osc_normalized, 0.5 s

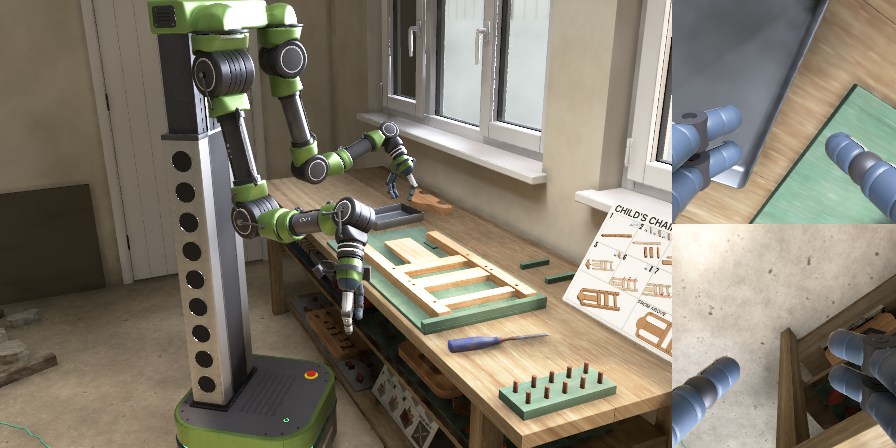R 463 -477 102, 0 0 -100, -7 100 0, 52, tips 0 -35 145, 12 34 147, -12 34 146. L 413 511 106, 0 0 -100, 88 -47 0, 49, tips 0 33 145, 12 -33 147, -12 -32 147. Base. Camera 789 -1733 774, -26 91 -32, 96 26 -3

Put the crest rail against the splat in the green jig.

[0.003, -0.008, -0.007, 0.000, 0.000, 0.000, 0.17, 0.000, 0.000, 0.000, 0.000, 0.000, 0.000, 0.000, 0.000, 0.000, 0.004, -0.008, 0.003, 0.000, 0.000, 0.000, 0.23, 0.000, 0.000, 0.000, 0.000, 0.000, 0.000, 0.000, 0.000, 0.000, -0.072, 0.186, -0.107]
